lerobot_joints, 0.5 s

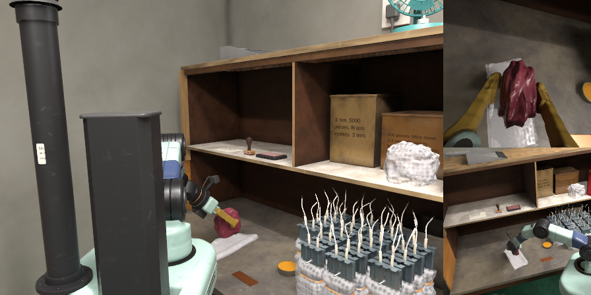R joints -12 63 75 -72 45 120, 520 -56 95, 45 -59 -67, -79 -61 0, 51. Torso joints 700. Camera -567 -216 502, 98 16 -15, 15 -99 -3
{"j1.pos": -11.9, "j2.pos": 62.7, "j3.pos": 74.9, "j4.pos": -72.4, "j5.pos": 44.8, "j6.pos": 119.9, "grip.pos": 51, "t1.pos": 700.2}

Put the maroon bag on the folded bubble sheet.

{"j1.pos": -12.0, "j2.pos": 63.9, "j3.pos": 74.5, "j4.pos": -73.2, "j5.pos": 44.2, "j6.pos": 121.2, "grip.pos": 43, "t1.pos": 700.2}
